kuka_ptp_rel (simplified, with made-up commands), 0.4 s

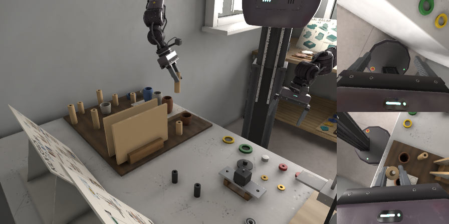R joints 22 101 -63 115 -42 23 12, 271 -355 911, -2 50 -87, 100 6 1, 27. L joints -42 32 -27 124 -5 -56 49, 213 115 789, 22 -19 -96, 5 -98 20, 110. Torso joints 817. Base. Camera 1228 82 1322, -78 -40 -49, -45 89 -1

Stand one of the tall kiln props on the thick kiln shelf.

R: PTP_REL {A1 -4.61, A2 -9.83, A3 -2.50, A4 -8.13, A5 1.31, A6 -4.42, A7 -8.88}
R: GRIP(21.2)
L: PTP_REL {A1 -0.08, A2 0.05, A3 0.05, A4 0.01, A5 -0.01, A6 0.11, A7 0.02}
